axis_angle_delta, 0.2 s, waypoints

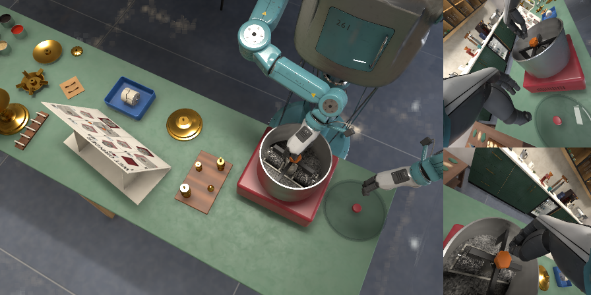R 495 -5 291, -1 0 -100, 90 -44 0, 0, tips 16 42 123, 21 52 126, 4 50 125. L 474 258 283, 0 0 -100, -60 80 0, 56, tips 15 -11 124, 21 -82 125, 4 -82 125. Base. Camera 987 14 1360, -35 -20 -92, -47 88 -2

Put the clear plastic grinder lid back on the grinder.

right position: 0.0 -0.4 0.2; thumb: 0.1 0.8 -0.4; index: -0.1 -0.6 -0.2; middle: 0.0 0.3 0.0
left position: 0.0 0.0 -0.3; rotation: 0.00 0.00 1.00 0.5; gripper: 5.5; thumb: 0.0 -0.1 0.0; index: 0.0 0.1 0.0; middle: 0.0 0.0 0.0
base: 0.0 0.0 0.0
